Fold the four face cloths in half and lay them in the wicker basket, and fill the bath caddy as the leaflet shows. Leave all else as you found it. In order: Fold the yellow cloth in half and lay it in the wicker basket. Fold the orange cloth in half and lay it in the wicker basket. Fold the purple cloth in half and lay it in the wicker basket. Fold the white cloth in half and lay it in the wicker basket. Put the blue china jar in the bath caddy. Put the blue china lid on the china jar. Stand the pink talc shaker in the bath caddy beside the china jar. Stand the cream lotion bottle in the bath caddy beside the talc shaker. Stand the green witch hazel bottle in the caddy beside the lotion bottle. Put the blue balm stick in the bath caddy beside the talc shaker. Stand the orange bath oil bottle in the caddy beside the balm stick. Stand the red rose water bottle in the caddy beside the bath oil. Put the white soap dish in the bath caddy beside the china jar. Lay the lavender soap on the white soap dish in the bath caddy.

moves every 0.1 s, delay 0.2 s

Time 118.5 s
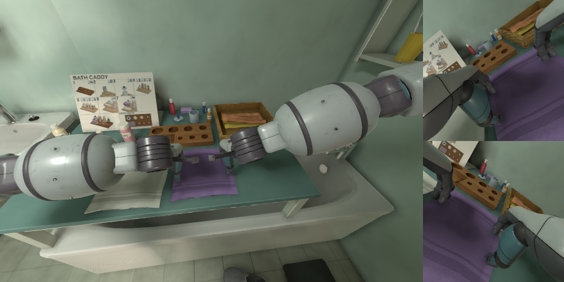C541 R518627352500600502487498599055t521520653i530596655m506595654e624519313 L469628346500600502513502401055t521480654i530405655m506404655e362568280 E494541

R500504501
Rm500501500
R500502500 L500502500
Rt500501500 Lt501499500
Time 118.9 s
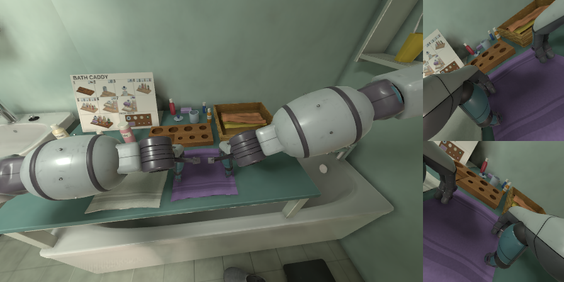C541 R518630352500600502487498599055t521520653i530596655m506595654e623521314 L470630347500600501512501401056t521481654i530405655m506405655e363569281 E494541

Rt500503500i500498500m500499500 L500502500t501495500i500502500m500502500
Rt500505500i500495500m500495500 Lt501492500i500505500m500505500
Lt501494500
R500502499t500505500i500495500m500495500 L500502498t500494500i500505500m500505500
R500502497t500504500i500495500m500495500 L500501497t500495500i500506500m500505500
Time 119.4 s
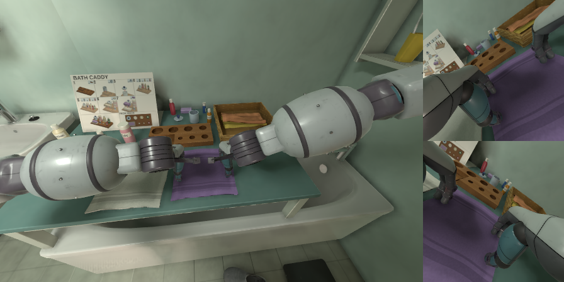C541 R518630352500600502487498599054t521520653i530595655m506595654e623521315 L470630347500600501512501401053t521479654i530405655m506405655e363569281 E494541

R500502496t500504500i500495500 L500501496t500495500m500505500
R500502495t500504500i500495500m500496500 L501501496t500495500i500506500m500505500
R501502494t501504500i500495500m500496500 L501501495t500495500i500506500m500505500
R501503494t501503500i500495500m500496500 L501501495t500495500i500506500m500505500e501498501
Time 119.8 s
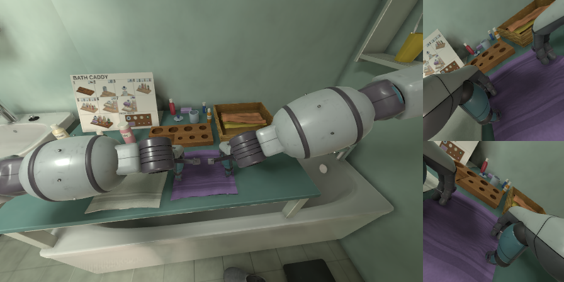C541 R518630351499600502487498599042t521526653i530588655m506588654e623521314 L470629346500600501512501401039t521472654i530413655m506412655e363569281 E494541

R502502494t501503500i500494500m500496500 L501501495t500495500i500506500m500505500
R502502494499500499500t500502501i500494500m500496501 L501502495t500496500i500506500m500505500
R501502494t500502501i500494500m500496501 L500502495t500496500i500506500m500505500
R500502494t500503500i500494499m500495500 L500501494t500496500i500507500m500505500
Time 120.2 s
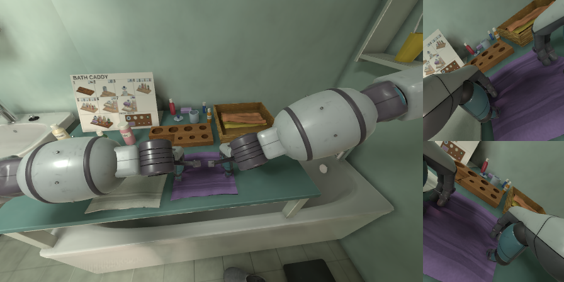C541 R518630349499600502487498599031t521532653i530582655m506583654e624521314 L470629344500600501512501401026t521465653i530419655m506418655e363569281 E494541

R501502494t500504500i500494500m500494500 L500501494t500496500i500507500m500505500
R501502494t500504500i500494500m500494500 L500501495t500496500i500507499m500505500
Ri500495500m500495500 Lt500496500i500508499m500505500
R500502497t500503501i500493500m500495500 Lt500496500i500507499m500505500
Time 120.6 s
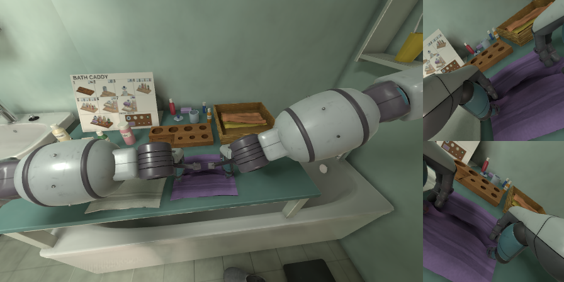C541 R518630347500600502487499599020t522536653i530576655m506578654e624520314 L470629341500600502512502401014t521459653i530426655m506424655e362569280 E494541

Rt500504500i500493499m500495500 Lt500495500i500506500m500506500
Rt500505500i500493499m500495500 Lt500494500i500507500m500506500
Rt500506500i500493500m500495500 Lt500493499i500502499m500506499
Rt500506500i500494500m500495500 Lt500498499m500507499
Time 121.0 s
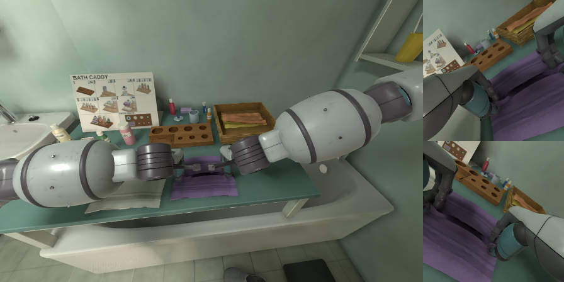C541 R518629346500600502487499599010t521540654i529570655m506571655e624520314 L470629341500600502512502401006t521457654i530432655m506430655e362569280 E494541

Rt500502499i500493499m500495500 Lm500507499
Ri500497499m500494499 Lt500490497i499507498m500503498
Rm500493499 Lt502476493i499515495m501506496
Rt501519495i500490496m500496497 Lt503465487i499523491m501509494
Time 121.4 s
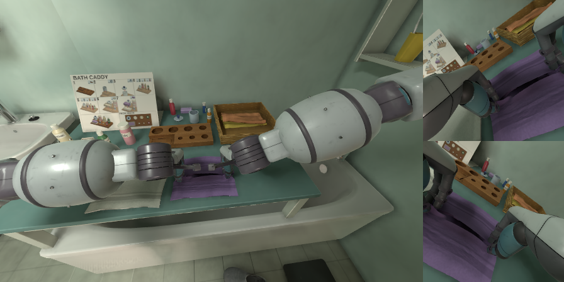C541 R518629346500600501487499599004t522541655i530565656m506567655e624520314 L470629341500600502512502401003t522457654i530432655m505435656e362569280 E494541

Rt503532490i499483493m500493496 Lt504462484i499524489m501511494
Rt504541484i499477489m501491493 Li500525489
Rt504540484m501490494
L499502500t505463484
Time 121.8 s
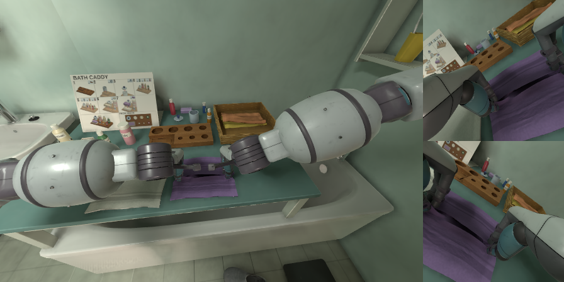C541 R518629346500600501487499599002t522540654i529561654m506564655e624520314 L471629341500600501512501401000t519455654i525434655m505435654e362569280 E494541

Lm501511495
hold
R500501501 L500501500
R500500501 L500500500t504462483i498524489
R500498501501501500500m500489494 L501498500
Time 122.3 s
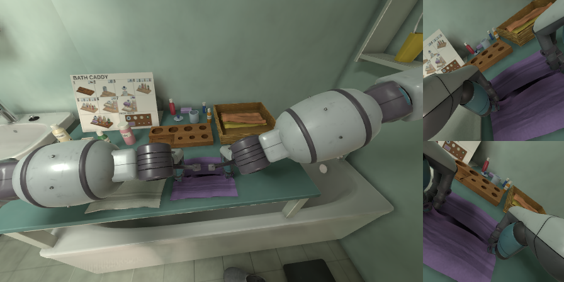C541 R518629345500600501487499599001t521542654i529563655m506565654e624520314 L470629341500600502512502401000t522455654i531436655m505437654e362569280 E494541

R500496502t504538484i499475488 L502495500
R500494502 L502493500
R500493501t504538484 L501492500
R499492500 L501492499500500501500t504461483
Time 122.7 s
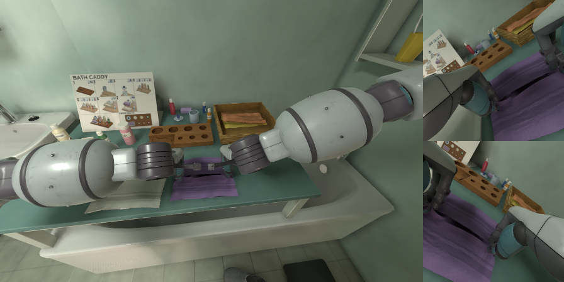C541 R518628345500600502488498599001t521542654i529563655m505564654e624520313 L471628340500600501512501401000t522455654i529436655m505438654e363569280 E494541

R499491500 L500492499
R499491500t504538484 L500491499i499525489e501492503
R500492500 L499490499
R500491500 L500488499
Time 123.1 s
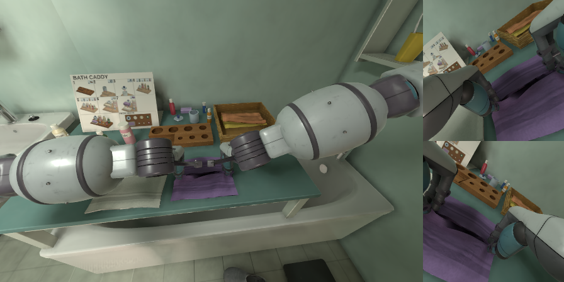C541 R518625346500600502488498599001t522543654i531563655m505564654e624518313 L471625340499600501512502401000t522455654i529435655m505438654e363567281 E494541

R500489500 L500488499m502510494
R500487500 L500488500
R500488499 L499489501m502510495
R500490500 L500491501
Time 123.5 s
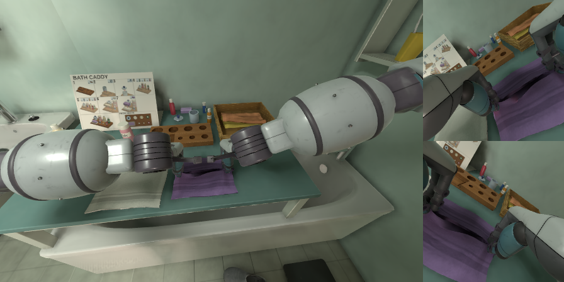C541 R518621346500600502488498599001t522543654i531563655m505564654e625515312 L471620339499600501512502401000t522454654i530436655m505438654e363564281 E494541

R501493500 L500493501
hold
R500499500
hold
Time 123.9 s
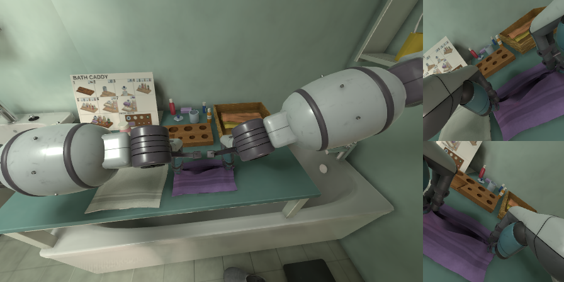C541 R518617346500600502488498599001t522543654i531563655m505564654e626512310 L471616340499600501512502401000t522454654i530436655m506438654e362563282 E494541

hold
hold
R500497500 L500497500
R500493501 L500494500
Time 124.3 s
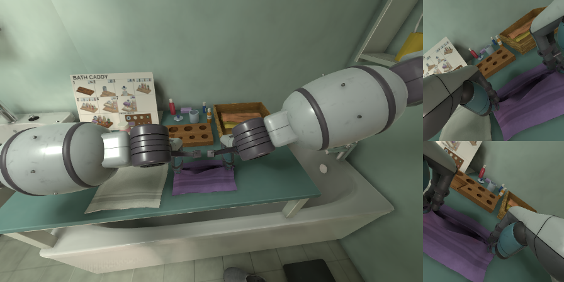C541 R518616346500600502488498599001t522543654i531563655m505564654e626512310 L471616340499600501512502401000t522454654i530436655m506438654e363563282 E494541

R499489501 L499490500
R499487501500500501500 L498488500e498491500
R499486500 L498487500e498490500
R500486501 L500487501e498492501
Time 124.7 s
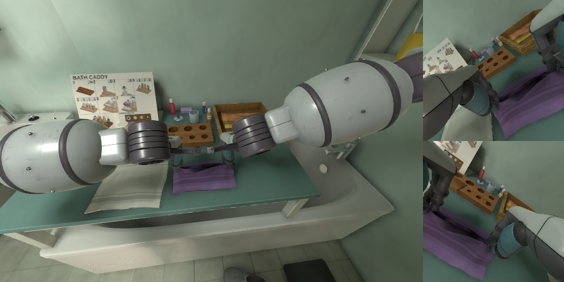C541 R518614346500600502488498599001t522543654i531563655m505564654e626510309 L471614340499600501512501401000t522454654i530436655m506438654e362562282 E494541

R500486501 L500487501500500499500e499494500
R500487501 L500488501e499495500
R500487501 L499487501e500493501
R500487501 L499487502
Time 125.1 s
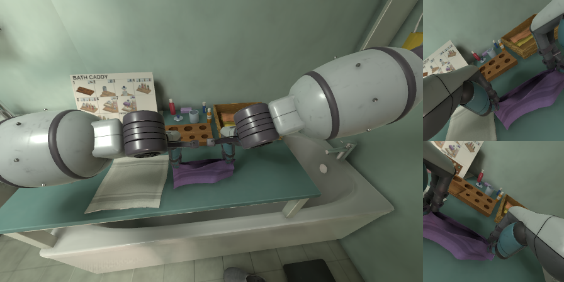C541 R518608346499600502488498599000t522543654i531563655m505564654e627507307 L470608340500600502512502401000t522454654i530436655m506438654e362558282 E494541

R500488501 L500487502
R500488502 L500488502
R501488504 L501488503
R503488505 L504488504
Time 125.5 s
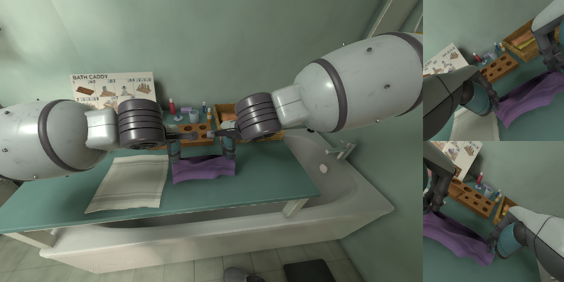C541 R518602347499600502488498599000t522543654i531563655m505564654e628504305 L470602341500600502512502401000t522454654i530436655m506438654e362555282 E494541

R508488506 L509487506
R513488508e512500489 L514487509
R517489510e515502487 L517488511
R519490512e517502485 L519489513
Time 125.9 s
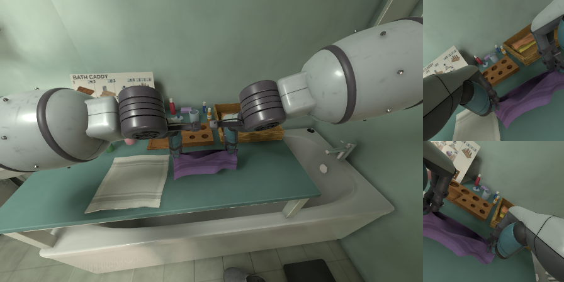C541 R519597349499600502488498599000t522543654i531563655m505564654e630501303 L472597342500600502512502401000t522454654i530436655m506438654e364553285 E494541

R521490514e517502484 L520490514
R523489515e518503483 L520491514
R522491513e517504484 L519492514
R521493512 L519493513
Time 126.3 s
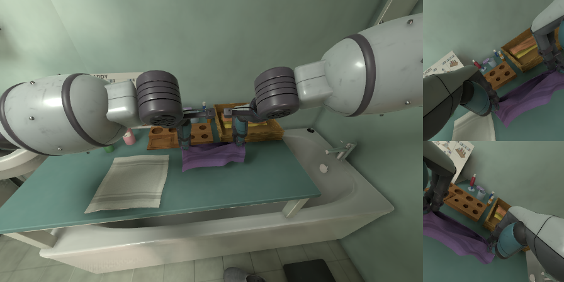C541 R528592355499600502488498599000t522543654i531563655m505564654e637502296 L481592349500600501512501401000t522454654i530436655m506438654e371551292 E494541

R521494513 L520494513e520494516
R521494512 L520494513
R521495512 L520494512
R521495513 L520495512
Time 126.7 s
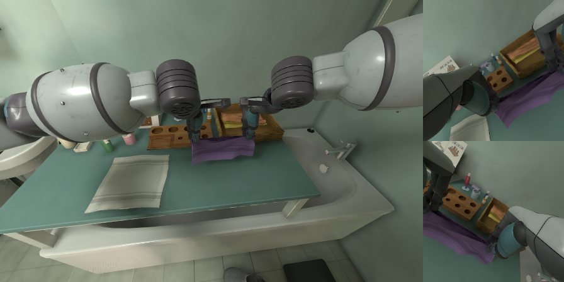C541 R537589360499600502488498599000t522543654i531563655m505564654e644504290 L489589354500600501512501401000t522454654i530436655m506438654e379549300 E494541

R522495513499501500500 L521496512
R523494513 L523497513e522496514
R523495514 L524496513e523494514
R524496515 L525494514500500500500
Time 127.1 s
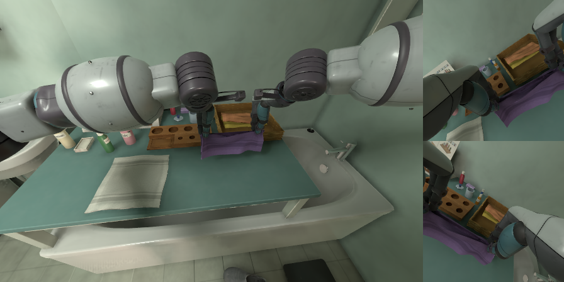C541 R546587365499600501489499599000t522543654i531563655m505564654e649505285 L498587360500600501512501401000t522454654i530436655m506438654e388548306 E494541

R524497515e510510490 L526495514
R524497516 L526496513
R525499515 L526497513
R525499513500500500500 L525497514500500499500e526496511
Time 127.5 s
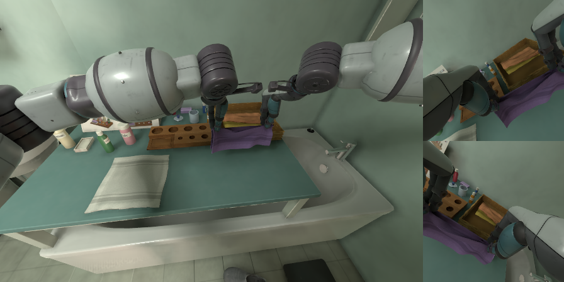C541 R556585372499600501489499599000t522543654i531563655m505564654e653508280 L509585365500600501512501401000t522454654i530436655m506438654e398546312 E494541

R522499509 L521499512e523496509
R517499506 L516500510
R509499503 L509500505
hold
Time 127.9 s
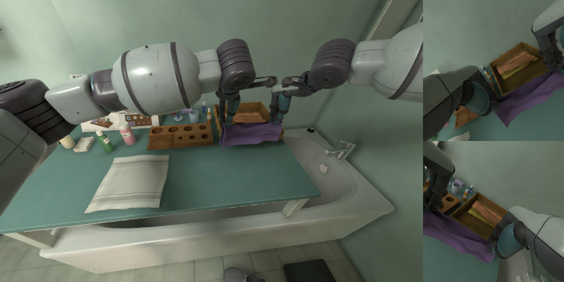C541 R566585377499600500489499599000t522543654i531563655m505564654e656511276 L518584371500600500512500401000t522454654i530436655m506438654e408545317 E494541

R499500500
L499500500
hold
hold
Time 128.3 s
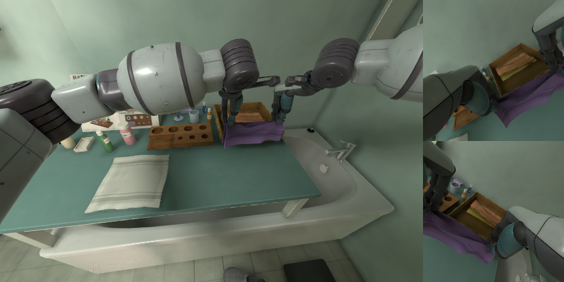C541 R567584377499600501489499599000t522543654i531563655m505564654e658511275 L520584372501600500512500401000t522454654i530436655m506438654e411545317 E494541

hold
hold
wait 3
R504500507499500500500 L504500507
R508501515 L507500515499500500500
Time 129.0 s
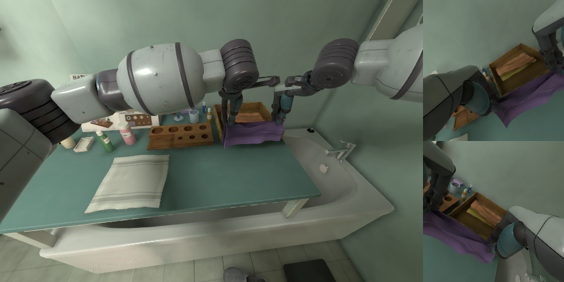C541 R567585377499600501489499599000t522543654i531563655m505564654e657511275 L520584372501600501512500401000t522454654i530437655m506438654e411545317 E494541

R511501524 L511501523
R513500528499499499500 L513501528499499501500
R513499529 L513500530e520495506
R513499528499500500500 L511499529500500500500e518494505
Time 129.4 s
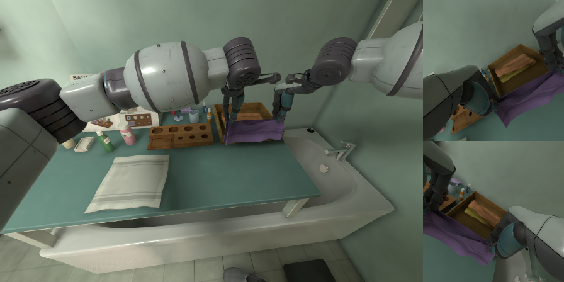C541 R570585383499600500489500599000t522543654i531563655m505564654e656511277 L522584377501600499512499401000t522454654i530437655m506438654e415545319 E494541

R510499526 L509497527
R507498525e491500513 L508497525500500499500
R505499524500500499500e490500514 L507499524499500499500
R505500524499500499500e489499514 L504501523
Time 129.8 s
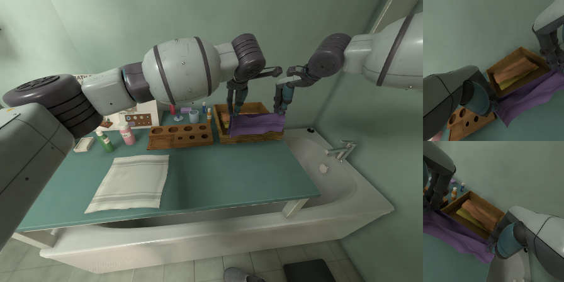C541 R575585395500600497488502599000t522543654i531563655m505564654e652509283 L527584389500600498512498401000t522454654i530437655m506438654e423544321 E494541

R503500522 L502502521500500500500
R500500520 L499501520500500500500
R498501519500500500500 L498502520
R498503519 L498505520500500500500
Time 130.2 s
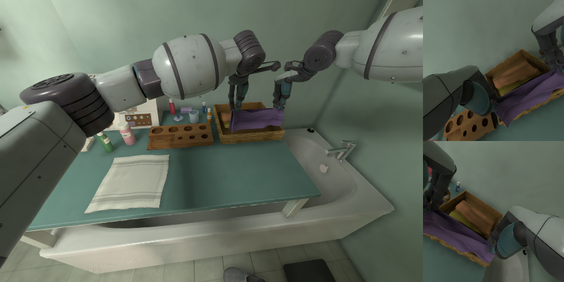C541 R577584404501600496488504599000t522543654i531563655m505564654e647509288 L529584399500600496512496401000t522454654i530437655m506438654e429544323 E494541

R499506519 L498507518
R499508517499500499500 L498507515500500500500e505499501
R499509511 L499507510
R499509505 L499508505500500499500
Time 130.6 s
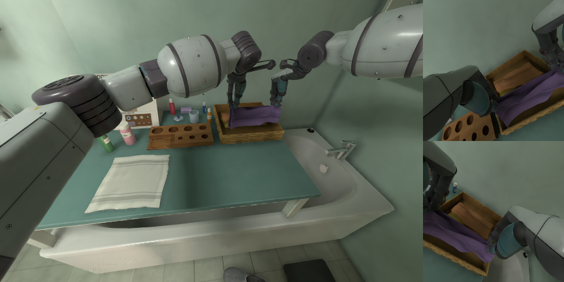C541 R576586413501600495488505599000t522543654i531563655m505564654e642508294 L528586407500600495512495401000t522454654i530437655m506438654e433545323 E494541

R501512501500500500500 L499511501
R501515500 L500514499499500500500
R501518498 L500517498
R501519497499500500500 L500519497
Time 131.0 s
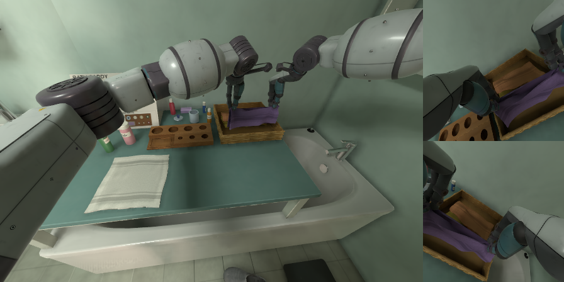C541 R576590416501600494488506599000t522543654i531563655m505564654e639510298 L528590410501600494512494401000t522454654i530437655m506438654e434546323 E494541

R500516496 L500517497
R499512496 L501513496499500500500
R500509494 L501510494
R501508492499500500500 L502508492
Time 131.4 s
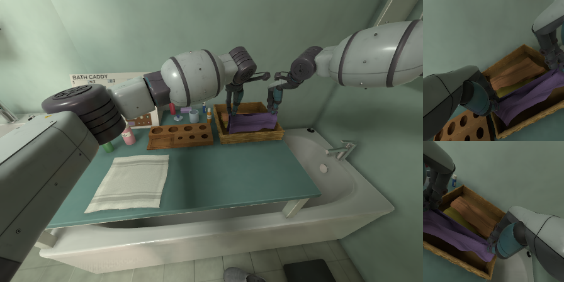C541 R576597414501600493488507599000t522543654i531563655m505564654e639512298 L528597409500600493512493401000t522454654i530437655m506438654e433550323 E494541

R501507490 L501506491
R501506488 L501505490499500500500e496500499
R502505487499500500500e509504492 L501505488e495500499
R502504486 L501504487e495501499
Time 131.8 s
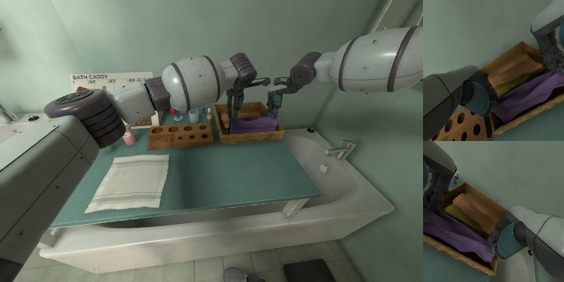C541 R576601411501600492488508599000t522543654i531563655m505564654e641513297 L529601406500600493512493401000t522454654i530437655m506438654e432552323 E494541

R502504488 L501504489499500500500
R501502491 L501501492
L501500495
R500501499499500500500
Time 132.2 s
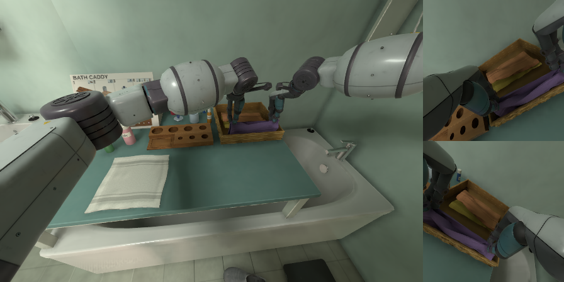C541 R577603406501600492488508599000t522543654i531563655m505564654e644514294 L529603401500600492512492401000t522454654i530437655m506438654e430553322 E494541

hold
hold
hold
L500500500
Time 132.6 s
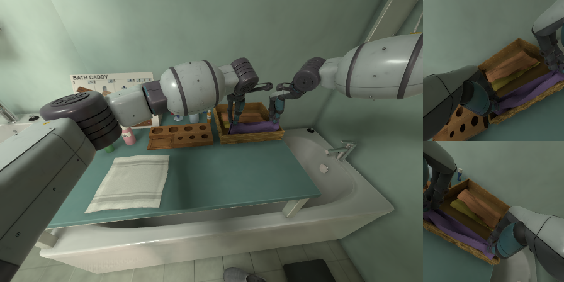C541 R577604405501600491488509599000t522543654i531563655m505564654e645514294 L529603400501600491512491401000t522454654i530437655m506438654e430553322 E494541

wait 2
R500499503 L500500503
R500499507 L499500507499499500500
R499500511499500500500 L499500511498499499500
R498501514498500499500 L499501514498500499500
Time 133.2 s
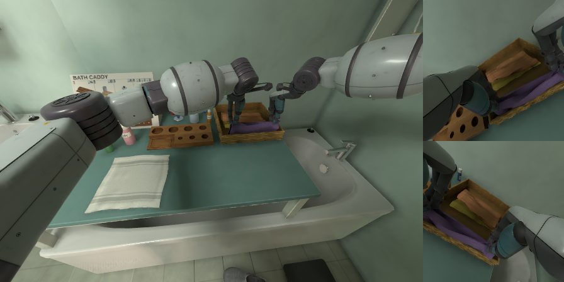C541 R577603405501600491488509599000t522543654i531563655m505564654e644514294 L529603400500600491512491401000t522454654i530437655m506438654e430553322 E494541

R497501515498500499500 L499502515498500500500
R497501515498500500500 L499502515498500500500
R498501515498500500500 L499502514498500499500
R499500514498500500500 L498503513498500499500
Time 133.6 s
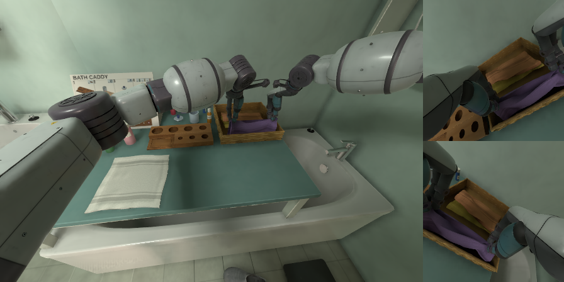C541 R577604411502599488488512599000t522543654i531563655m505564654e640514298 L529603406501599487512487402000t522454654i530437655m506439654e434553323 E494541

R498502514498500499500 L497504513498500500500e508498501
R498505514498500499500 L498506513498500500500e509498501
R497507514498500500500 L499507514498500500500
R499508514498500500500 L498509513498500500500
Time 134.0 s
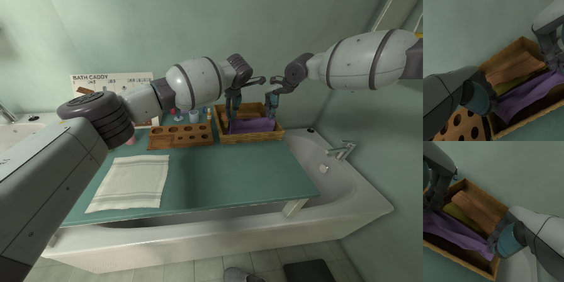C541 R576605417502599485488515598000t522543654i531563655m505564654e635514304 L528605412502599484512484402000t522454654i530437655m506439654e438554324 E494541

R499509513498500499500 L499509512498500499500
R499509512498500499500 L499510511498500499500
R498510512498500500500 L499509512498499500500
R499511512498500500500 L499509512498499500500
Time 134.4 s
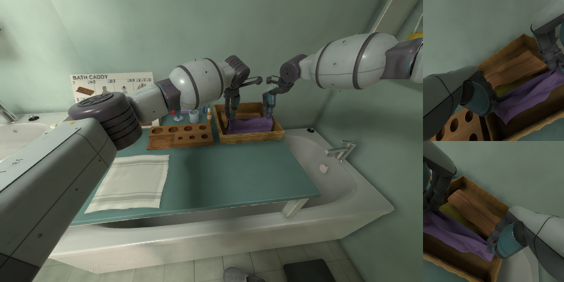C541 R575608423503598481488519597000t522543654i531563655m505564654e629517309 L528608417503598480512480403000t522454654i530437655m506439654e442554324 E494541

R499512511498500500500 L501510511498500500500
R499512509498500499500 L499511510498500500500
R499511509498500499500 L499512509498500500500
R499511508498500499500 L498512509498500500500e512496500
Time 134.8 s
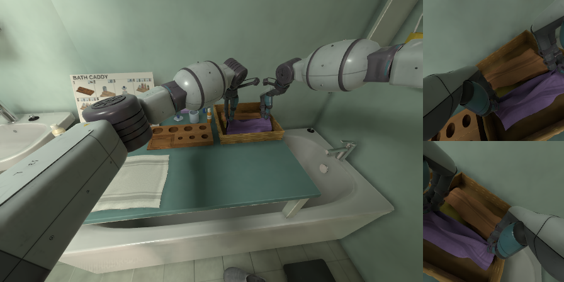C541 R575613427503597478488522597000t522543654i531563655m505564654e623520314 L527613422503597476512476404000t522454654i530437655m506439654e449556324 E494541

R499511507 L498513508e509495500
R499512505499500500500 L498511506e505497500
R500510504 L499510504e504501500
R500508503 L500507503
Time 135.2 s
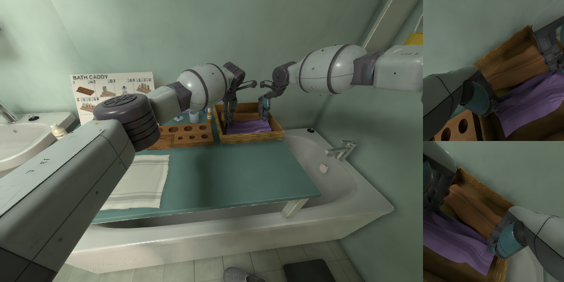C541 R574618430504597475488525596000t522542654i531563655m505564654e619524318 L527618425503596474512474404000t522454654i530437655m506439654e454555324 E494541

R500505501 L501504501
hold
L500500500
hold
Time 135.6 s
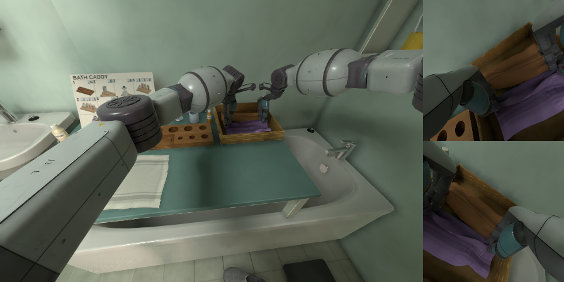C541 R574620431504597475488526596000t522542654i531563655m505563654e617526319 L527621426503597474512474404000t522454654i530437655m506439654e456556324 E494541

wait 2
R500500501t503534486i498480491m501493496 Lt503467486i498519491m501505496
Rt501512495i499500499m501508500 L499500500t501489495i499498499m500490500
R499500501t499487500i500523501m501522501 L499499500t499516500i499479501m500474502
R499499502t500477500i501527500m501527501 L499499501500500499500t497526500i496470500m500471502
